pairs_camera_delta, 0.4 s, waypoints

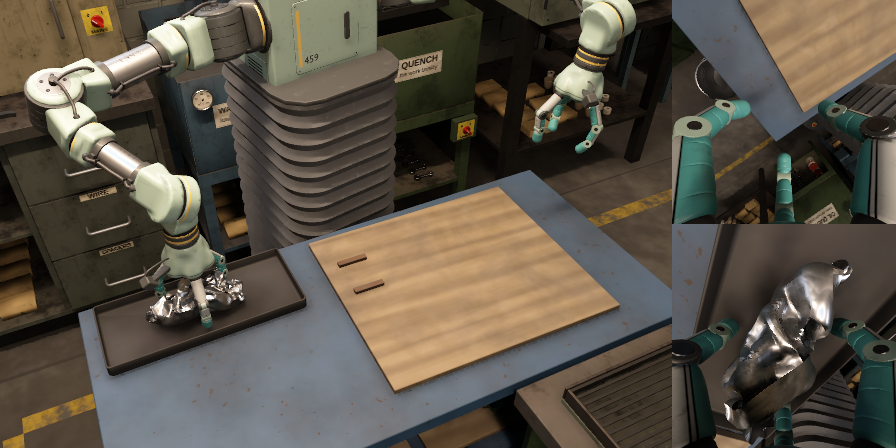R -260 140 1242, 4 77 64, -41 -57 71, 109, tips 0 -62 147, 54 31 147, -54 31 147. L 447 -178 1336, -20 81 55, -90 7 -43, 84, tips 0 50 147, 43 -25 147, -43 -25 147. Camera 921, -4 -77 -64

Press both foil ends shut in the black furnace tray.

R: position x=+0 y=-16 z=-14 grip=+2 thumb thumb_x=+0 thumb_y=-1 thumb_z=+0 index index_x=+0 index_y=+0 index_z=+0 middle middle_x=-1 middle_y=+1 middle_z=+0 | L: position x=+0 y=+0 z=+0 rotation rx=-0.5 ry=-0.4 rz=+0.5 grip=+1 thumb thumb_x=+0 thumb_y=+0 thumb_z=+0 index index_x=+0 index_y=-1 index_z=+0 middle middle_x=+0 middle_y=+0 middle_z=+0
